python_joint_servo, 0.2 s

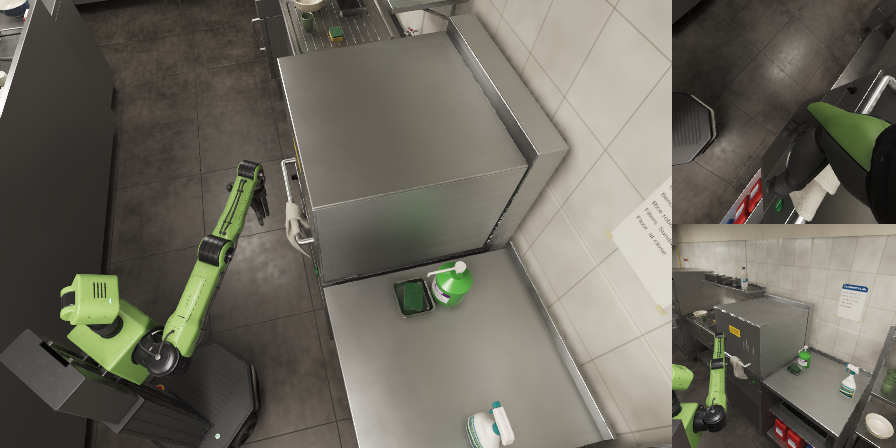R joints 99 -12 12 -113 -37, 623 -61 139, -42 -49 -77, 50 58 -64, 69, tips 15 5 125, 21 89 126, 4 89 125, -13 89 122. Torso joints 540. Camera 99 -766 1403, 44 30 -85, 53 -84 -3
arm.servo_j([1.724, -0.214, 0.210, -1.969, -0.645])
arm.gripper.move(0.069)
arm.move_thumb(0.015, 0.005, 0.125)
arm.move_index(0.021, 0.089, 0.126)
arm.move_middle(0.004, 0.089, 0.125)
arm.move_ring(-0.013, 0.089, 0.122)
torso.move(0.540)

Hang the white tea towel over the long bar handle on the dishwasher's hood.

arm.servo_j([1.735, -0.215, 0.215, -1.972, -0.634])
arm.move_index(0.021, 0.089, 0.125)
